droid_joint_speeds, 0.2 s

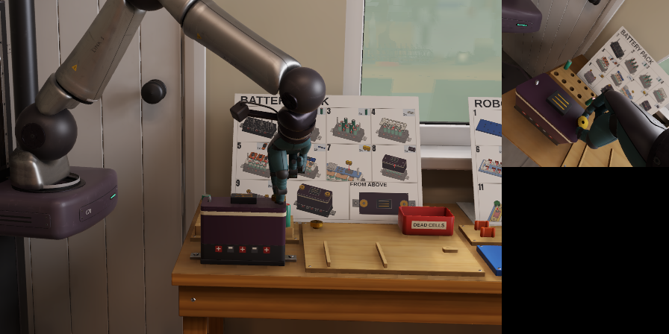R joints 0 37 -14 84 39 85 -135, 513 16 118, 0 0 -100, -34 94 0, 9, tips 16 29 124, 15 63 126, 6 44 65, -10 41 57, -21 40 52. Torso joints 573. Base. Camera 734 -1326 475, -20 96 -22, 98 20 1

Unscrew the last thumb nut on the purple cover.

[-0.05, 0.01, -0.05, -0.01, -0.02, 0.04, -0.10, 1.00, 0.000, 0.000, 0.000, 0.000, 0.000, 0.000, 0.000, 0.005, -0.004, -0.005, 0.004, -0.004, 0.000, 0.000, 0.000, 0.000, 0.000, 0.000, 0.00]
